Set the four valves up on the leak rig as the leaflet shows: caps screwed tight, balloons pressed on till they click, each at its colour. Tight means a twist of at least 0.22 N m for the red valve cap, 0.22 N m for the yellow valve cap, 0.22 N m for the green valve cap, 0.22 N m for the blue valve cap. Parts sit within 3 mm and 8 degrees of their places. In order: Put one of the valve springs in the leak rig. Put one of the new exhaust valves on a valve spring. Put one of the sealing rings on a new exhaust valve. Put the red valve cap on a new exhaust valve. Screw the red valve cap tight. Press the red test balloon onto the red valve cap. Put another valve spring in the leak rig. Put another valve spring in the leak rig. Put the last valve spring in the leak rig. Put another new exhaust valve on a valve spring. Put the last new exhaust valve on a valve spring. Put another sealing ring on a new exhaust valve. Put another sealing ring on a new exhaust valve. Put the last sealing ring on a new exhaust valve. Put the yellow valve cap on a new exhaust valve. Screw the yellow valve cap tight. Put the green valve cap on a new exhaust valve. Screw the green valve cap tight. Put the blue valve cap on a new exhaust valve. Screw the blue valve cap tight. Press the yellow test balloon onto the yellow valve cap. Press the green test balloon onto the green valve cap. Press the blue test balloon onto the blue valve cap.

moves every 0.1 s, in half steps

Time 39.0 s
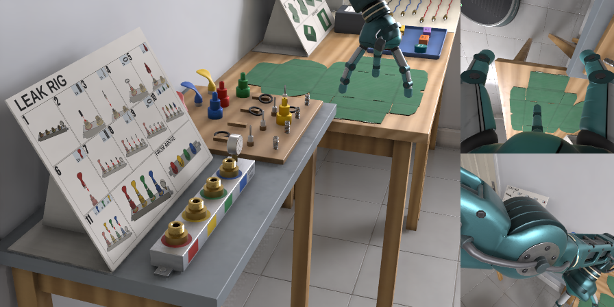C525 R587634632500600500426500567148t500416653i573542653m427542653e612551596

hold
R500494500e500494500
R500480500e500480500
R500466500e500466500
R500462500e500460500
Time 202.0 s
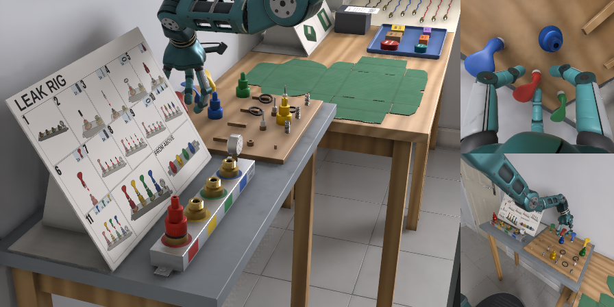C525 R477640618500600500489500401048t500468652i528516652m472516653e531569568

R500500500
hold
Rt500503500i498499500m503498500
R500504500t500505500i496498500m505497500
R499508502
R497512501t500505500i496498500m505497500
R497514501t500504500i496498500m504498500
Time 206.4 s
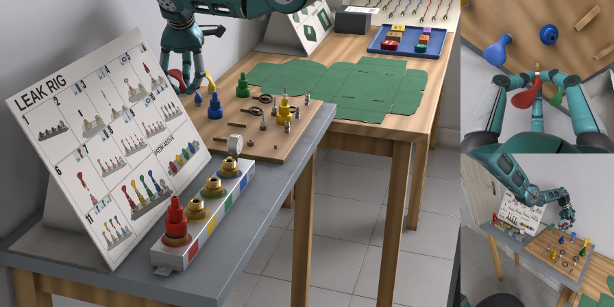C525 R476629618500600500489500401012t500488651i512507651m485509652e531563568

R500462500i479490487m524485484e500458500
R500480500i479490487m524485484e499474502
Ri479490487m524485484
R500500500t499516491i479490487m524485484
Ri479490487m524485484
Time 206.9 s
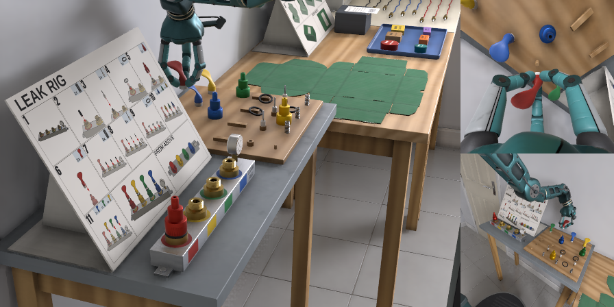C525 R476625618500600500489500401012t500487651i512507651m485509652e531557568

Ri479490487m524485484
Ri479490487m524485484
R502492490500498500500t499516491i479490487m524485484
R502482475500496500500t499516491i479490487m524485483
R503472456500494500500t499516491i479490487m524485483
R504462443500492500500t499516491i479490487m524485483
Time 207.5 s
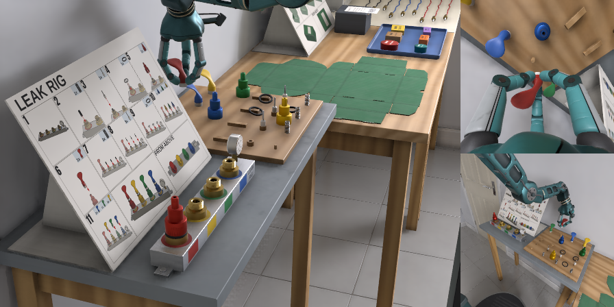C525 R476622613500600500491500400012t500487651i512507651m485508652e533561564

R508466428500492500500t499518490i477489485m526484482
R509478413500492500500t499521488i474487482m529482479
R514492402499492497500t499523486i471486479m532480475
R513498398499492497500t499524485i471486478m532480474
R513500398498492499500t499524485i471486478m532480474
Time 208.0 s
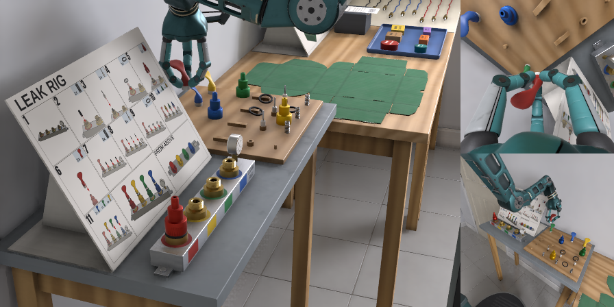C525 R479617594500600500498500400012t500487651i511507651m485508652e541569552

R513500398498492499500t499523486i471486479m532480475
R514500396498492499500t499523486i471486479m532480475
R514502396500492500500t499523485i471486479m532480475
R512502397498492499500t499524485i471486479m532480474
R511502399498492499500t499524485i471486479m532480474
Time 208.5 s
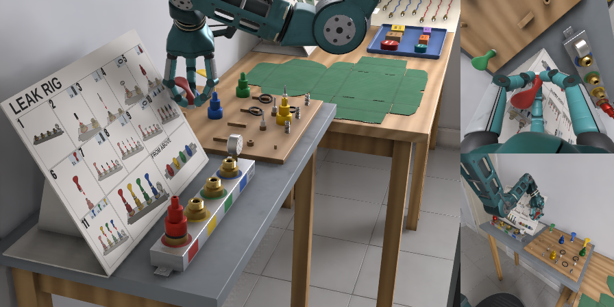C525 R483617565499600500505500400011t500488651i511506651m485508652e548574541

R513500399498492499500t499523485i471487479m532480474
R513500398498492499500t499523486i471487479m532480475
R513500398498492499500t499523485i471487479m532480474
R512500397500492500500t499523485i471487479m532480474
R503500398500494500500t499523485i471487479m532480474
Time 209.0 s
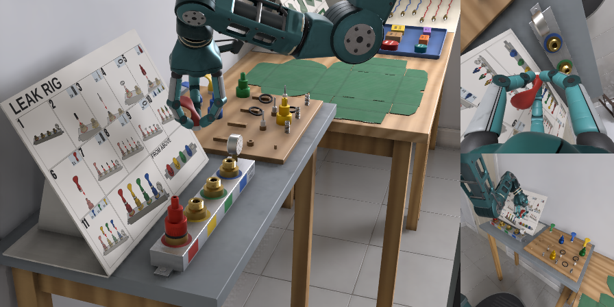C525 R487617539499600500512501401011t500488651i511506651m485508652e552575533

R490500397498496499500t499523486i472487480m532480475
R482500400498496499500t499523486i472487480m532480475
R480502399t499522486i472487480m531480475
R480502399498498499500t499517491i478491487m525483482
R480500399498498499500t499516491i480492488m524484483
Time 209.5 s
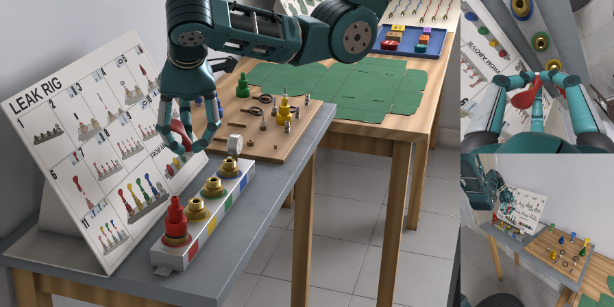C525 R483618513500600501515501401012t500488651i511506651m485508652e545571522

R482500402498496499500t499518490i478491486m527482480
R483500403t499517491i479492488m526483482
R486502412t499520489i476490485m528481479
R492504423t499522487i473488482m531480475
R495504442t499523486i472488481m532479474
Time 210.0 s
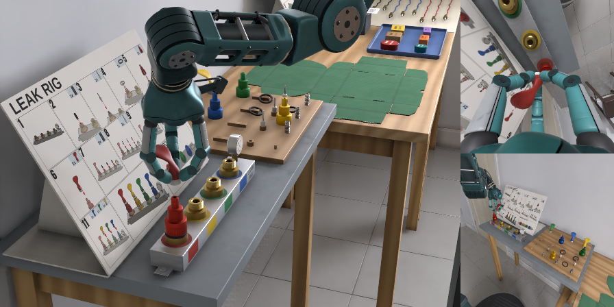C525 R480618489500600500517500401012t500487652i511506651m486508652e537562508

R499504459t499517490i479492487m526483481
R500502478t499516491i480493489m525483482
R501500492t499517491i480493489m525483482
Rt499517491i480493489m525483482
Rt499517491i480493488m525483482
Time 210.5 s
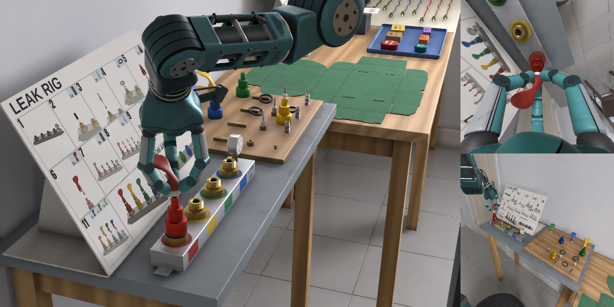C525 R480619483500600500517500401012t500487652i511507651m485508652e536560505

Rt499517491i480493489m525483482
R500502500t499517491i480493489m525483482
R500506500t499517491i480493489m525483482
R499510502t499517491i480493489m525483482
R499514502t499517491i480493489m525482482
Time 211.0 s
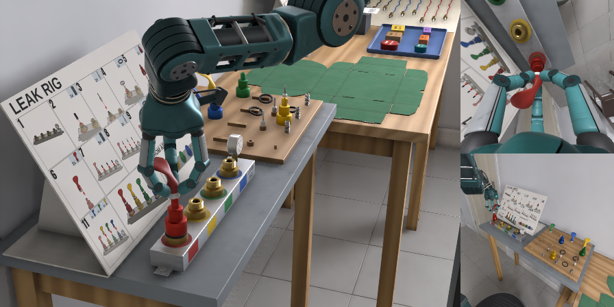C525 R480620484500600500517500401012t500487652i511507652m486508652e536560505

R500514500t499517490i480493488m525482481
R498512499t499517490i480493488m525482481
R498512499t499518490i480493488m526482481
R498512499t499520488i477491485m529480477
R498512499t498523486i474489482m531479474
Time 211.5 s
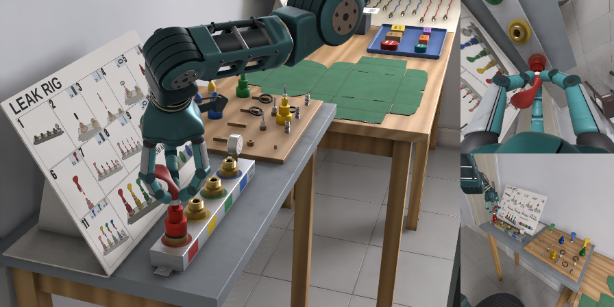C525 R480623484500600500517500401012t500487652i511507651m486508652e536559505

R498512499t498524485i472488481m533478472
R498512499t498524485i473488481m533478472
R498508499t498524485i473488481m532478473
R496506498t498524485i473488482m531479475
Rt498524485i473488482m531479475
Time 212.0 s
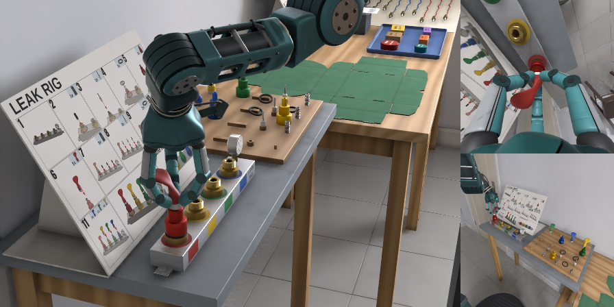C525 R480625484500600500517500401011t500487652i511507651m486508652e536559505

Rt498524485i473488482m531479474
Rt498524485i473488482m531479474
Rt498524485i473488482m531478474
Rt498524485i473488482m531478473
R496506498t498524485i473488482m531478473
R496508498t498524485i473488482m531478474
R496508498t498524485i473488482m530479475
R496508498t498524485i473488482m530479475
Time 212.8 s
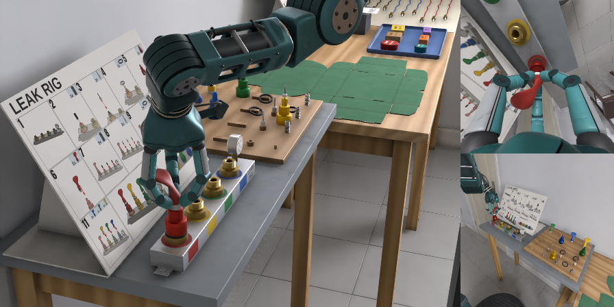C525 R480625484500600500517500401011t500487652i511507651m486508652e535559505

R496510498t498524485i473488482m530479475
Rt498524485i473488482m530479475
Rt498524485i473488482m530479475
Rt498524485i474488482m530479475
Rt498524485i474488482m530479475
Rt498524485i474488482m530479475
Rt498524485i474488482m530479475
R496508498t498524485i474488482m530479475
R496504498t498524484i474488482m530479475
R496502498t498524484i474489482m530479475
R496500498t498524484i474489482m530479475
R498498499t498524485i474489482m530478475
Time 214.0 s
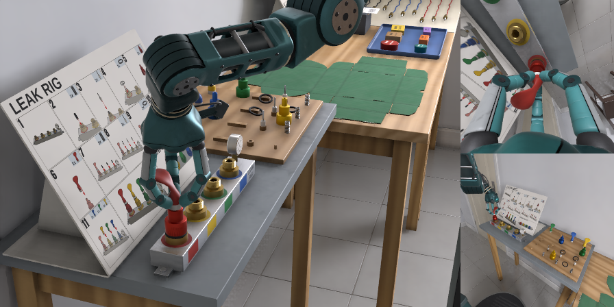C525 R480625484500600500517500401011t500487651i511507651m486508652e536559505

Rt498524485i474489482m530478475
R496496498t498524485i474489482m530478475
Rt498524485i474489483m530478475
Rt498524485i474489483m530478475
Rt498524485i474489483m530478475
Rt498524485i474489482m530478475
Rt498524485i474489482m530478475
Rt498524485i474489482m530478475
R496494498t498524485i474489483m530478475
Rt498524485i474489483m530478475
Rt498525485i474489483m530478475
Rt498524485i474489483m530478475
Rt498525485i474489483m530478475
Rt498523486i476490485m528481478
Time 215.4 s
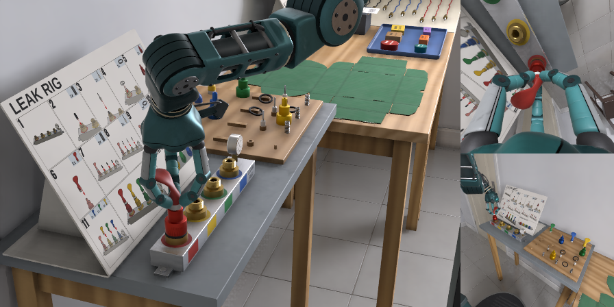C525 R480625484500600500517500401012t500487651i512507652m486508652e536559505

R496496498t499511495i489495494m513490492
R496498498t500499500i500500501m500500501
R496500498t500499500i501500500m499500500
Rt500499500i501501500m499501500
Rt500499499i501501499m499501499
Rt500497499i503502499m497502499
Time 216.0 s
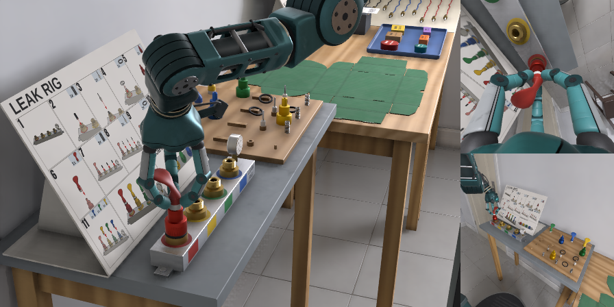C525 R480625483500600500517500401018t500484652i515508652m484509652e535559505

Rt500489499i509505499m492505500
Rt500483500i516509499m487507500
Rt500487501i513507501m490506501
R504496500i507504501
R509488499
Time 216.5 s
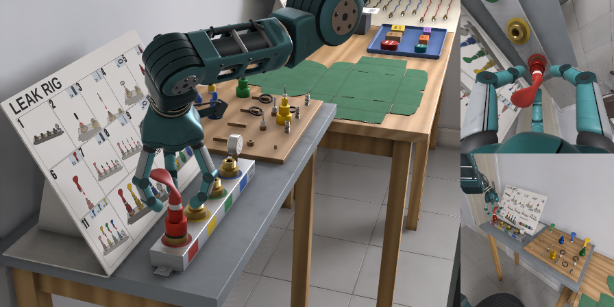C525 R480625483500600500517500401048t500468652i528516652m473516652e536559505

R517484496500498500500
R523482492500494500500
R531486489500488500500
R536490486500480500500
R538494485500476500500
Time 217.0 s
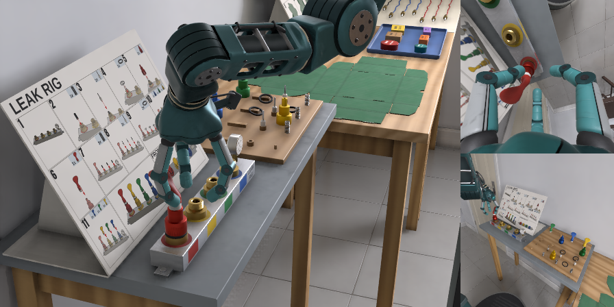C525 R486621481500600500525500403048t500467652i528516652m472516652e542564506

R536496486500474500500
R531498489500476500500
R525500493501482498500
R515500495501490498500
R505500498500496500500
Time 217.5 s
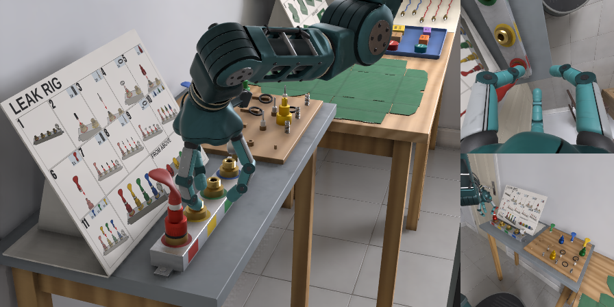C525 R493620479500600500542500409048t500467652i528516652m472516652e548568507

hold
R500500500
Rm501500500
R508500512500498500500t500506500i495497500m505497500
R517500533500496500500t500512500i490494500m510494500
R531500558500494500500t500509500i493496500m507496500
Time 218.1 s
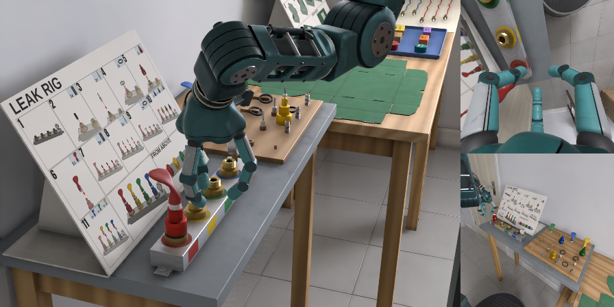C525 R494620480500600500543500410043t500470652i526515652m474515653e551570510

R539500579500492500500t500507497i490494496m510494496
R544500589500492500500t500502500i498499500m502499500
R545500592t500504499i495497498m505497498
R542502593501506498500t500512495i486492493m514492493
R537502595501516498500t500501500i499500500m501500500
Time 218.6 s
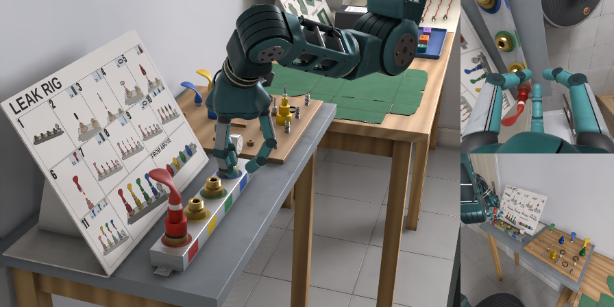C525 R505620503500600499546499411017t500483650i514508650m486508650e565578526

R534502596502522501500t500506497i491495496m509495496
R534500596502524501500t500493504i508505505m492505505
R536500597501524498500
R536500597501524498500
R536500597502524501500
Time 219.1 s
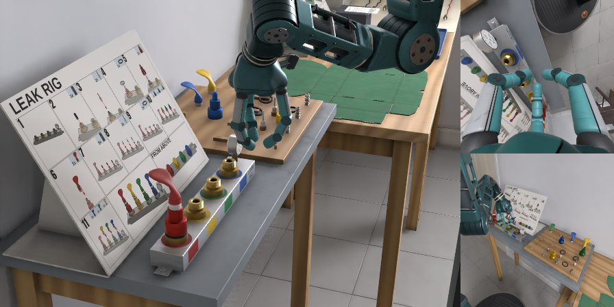C525 R514620528500600499527499404022t500480652i517510652m484509652e577581536

R535498594502524501500
R535500594502524501500
R535502594503526499500
R535500594503526499500
R535498594503524499500
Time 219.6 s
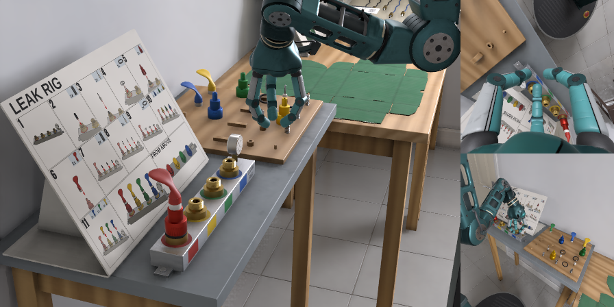C525 R523620552500600499505499400024t500480653i518510652m483510652e587581538

R531502594502526501500
R525508592502530501500
R520512590503532499500
R516514588503534499500
R514512588503534499500
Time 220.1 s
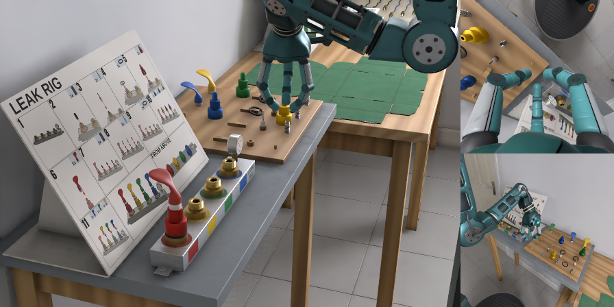C525 R529622575500600499479499402024t500480653i518510652m483510652e586581537

R516512588503534499500
R515514586503534499500
R514516581502532501500
R508524559502524501500
R503536529503514499500
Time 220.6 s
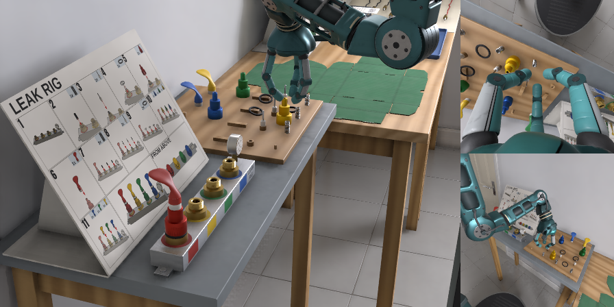C525 R533626596499600499453499412024t500480653i518510652m483510652e577581542

R500538506503508499500
R501530498
R501516498500502500500
hold
hold
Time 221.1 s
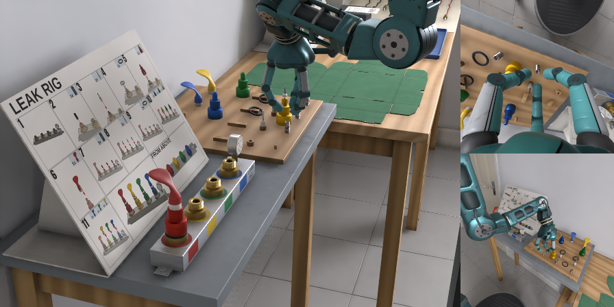C525 R533633596500600500450500413024t500480653i518510652m483510652e577581542

hold
hold
R498510499
R499520497
R501532498
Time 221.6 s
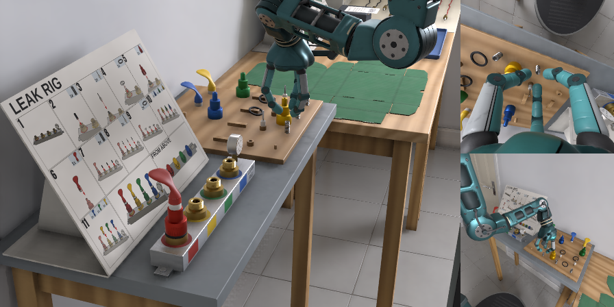C525 R533635596500600500450500413024t500480653i518510652m483510652e577581542

R501536498
R500532500
R498524499
R500512500
hold
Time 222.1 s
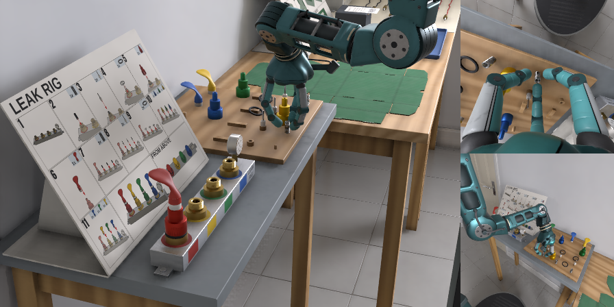C525 R533641596500600500450500413024t500480653i518510652m483510652e577581542

hold
hold
Rt500505500i496498500m504498500
hold
Rt500505500i496498500m504497500
Rt500505500i496498500m505497500
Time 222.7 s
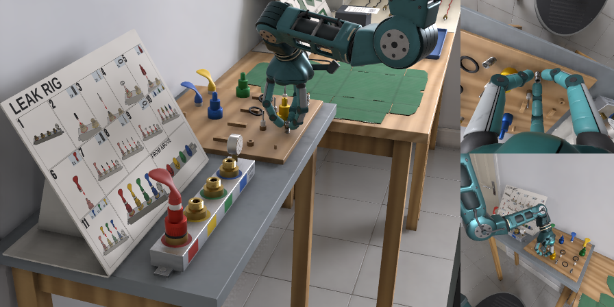C525 R533641596500600500450500413016t500484653i515508652m486508653e577581542

Rt500505500i496498500
Rt500505500i496498500m505497500
Rt500505500i495497500m505497500
Rt500502498i497498498m503498498
Rt500505497i493496496m507496495
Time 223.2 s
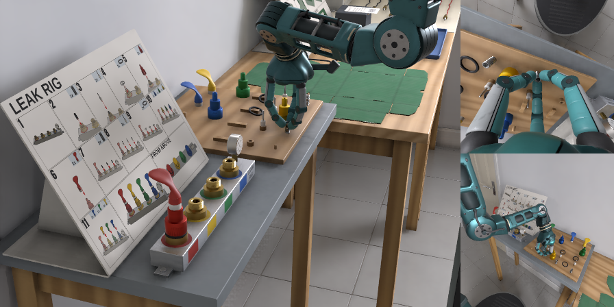C525 R533641596500600500450500413008t500489653i512507654m490506654e577581542

Rt500507495i490494493m511494492
Rm510494494
hold
Rt500506497i491495495
hold
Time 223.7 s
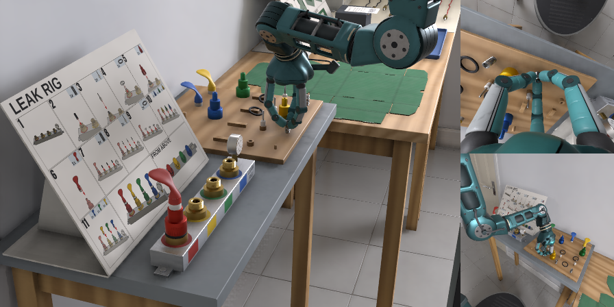C525 R533641596500600500450500413006t500490652i511506652m490506652e577581542

hold
R500490500
R501480498
R499468497500498500500
R495458491500496500500
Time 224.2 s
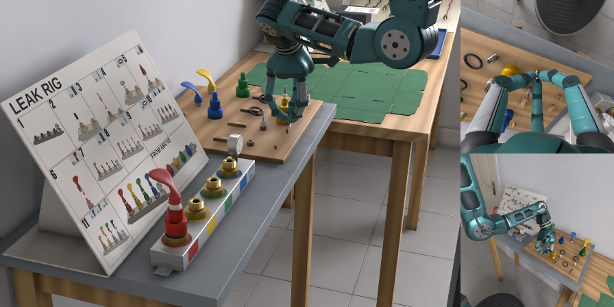C525 R533637596500600500451500413006t500490652i511506652m490506652e577581541

R486444475500486500500
R478436459500476500500
R475430451500470500500
R475434449500470500500
R473458444498468499500
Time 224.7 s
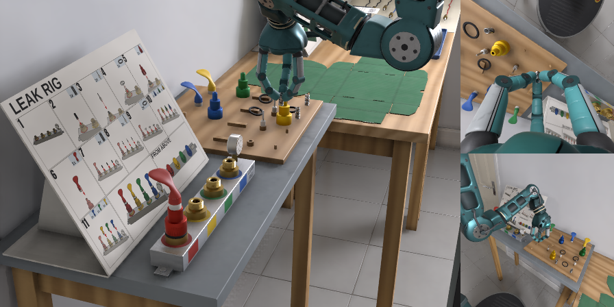C525 R528620585500600501471501404006t500490652i511506652m490506652e579581540

R471484439498466499500
R469498433498464499500
R469498433499464502500
R469498433499464502500
R471500434498464499500
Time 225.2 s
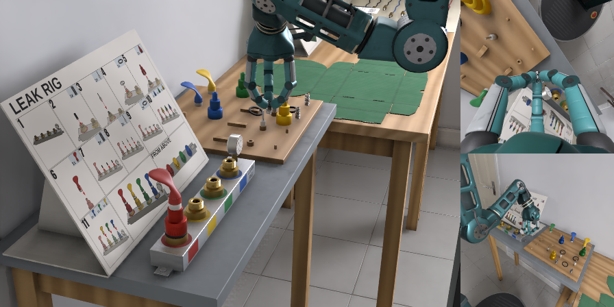C525 R520619568500600501502501400006t500490652i511506652m490506652e582581538

R469500433498464499500
R469498433497464501500
R469498433499464502500
R469498433499464502500
R471498434498464499500
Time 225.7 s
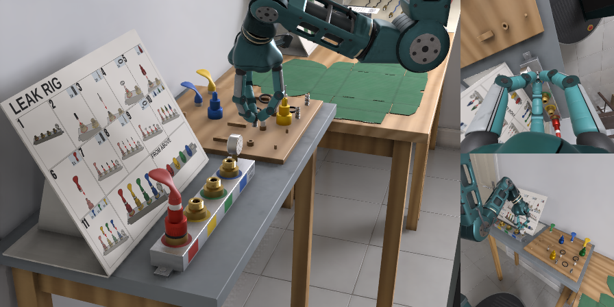C525 R512619551500600501534501406006t500490652i511506652m490506652e581581538

R471498434498464499500
R469498433498464499500
R466498434497464501500
R468498435497464501500
R469500433499464502500
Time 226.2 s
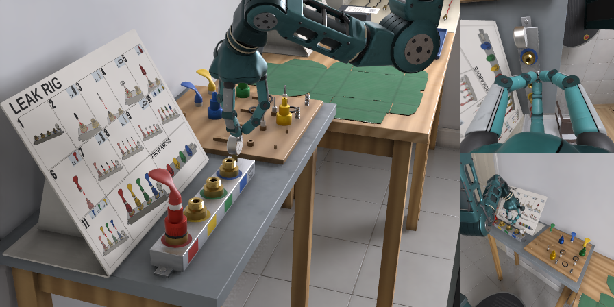C525 R504619534500600500562500421006t500490652i511506652m490506652e576581537

R469498433500464500500
R467498433500464500500
R467498433497464501500t500505498i490495495
R468498435497464501500
R469500438498466499500
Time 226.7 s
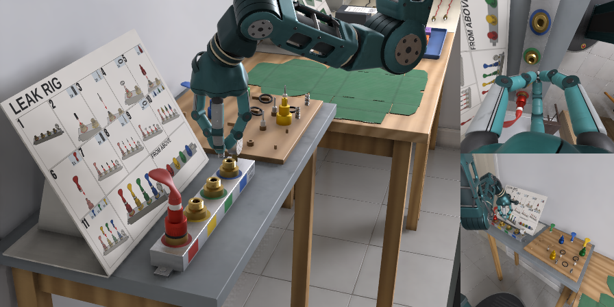C525 R496618517500600500584500445006t500490652i511506652m490506652e569580533

R467504437500468500500
R464516440499472502500
R462524446499476502500
R467530459498482499500
R477530471498488499500
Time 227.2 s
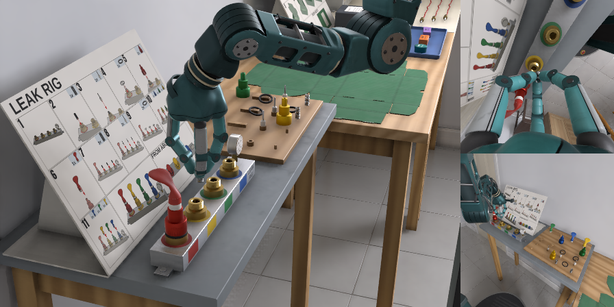C525 R488623504501600501593500463006t500490652i511506652m490506652e561578527

R488524487499494502500
R495516496
hold
R501504503
hold
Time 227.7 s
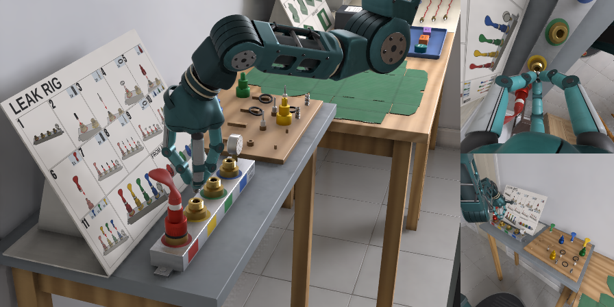C525 R487627502500600500594500466006t500490652i511506652m490506652e561578527

hold
R498504499
R498510499
R498514499
R500516500
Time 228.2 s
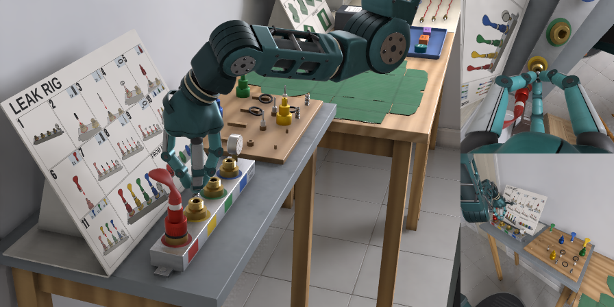C525 R486629502500600500594500466006t500490652i511506652m490506652e561578527

R500516500
R500516500
R500514500
R500514500
R500510500
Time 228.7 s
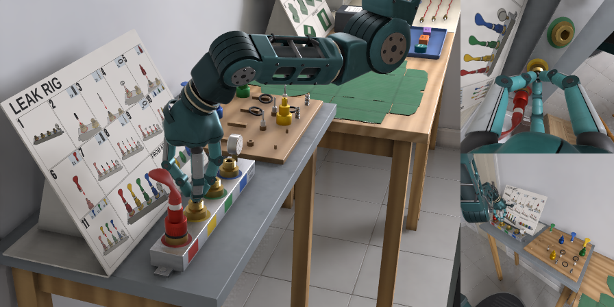C525 R486633502500600500594500466006t500490652i511506652m490506652e561578527

R500506500
hold
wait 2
Rt500503499i495498498m505498498
Rt500501500i499500500m501500500
Rt500499500i501500500m499500500
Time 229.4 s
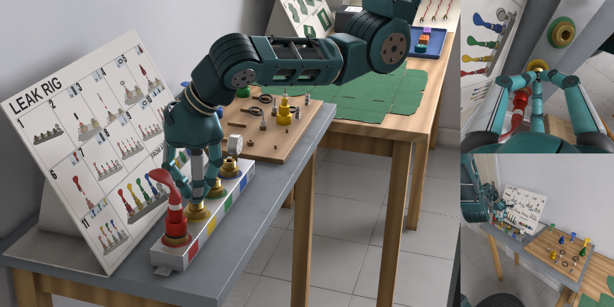C525 R486633502500600500594500466008t500489653i512507653m489506653e561578527

Rt500498500i501501500m499501500
Rt500497499i502501499m498501499
Ri502501499m498501499
Rt500493500i506503500m494503500
Ri504503500
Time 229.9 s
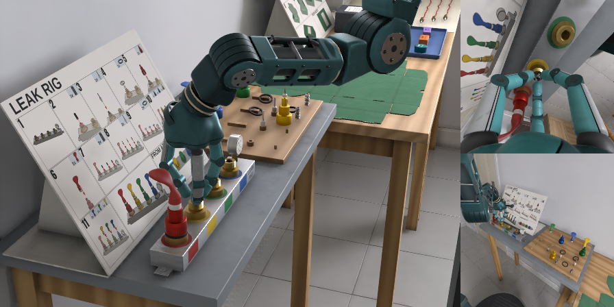C525 R486633502500600500594500466018t500483652i515509652m486508652e561578527

Rt500495501
Ri501501500
Rt500499500
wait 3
R500496500
R500486500
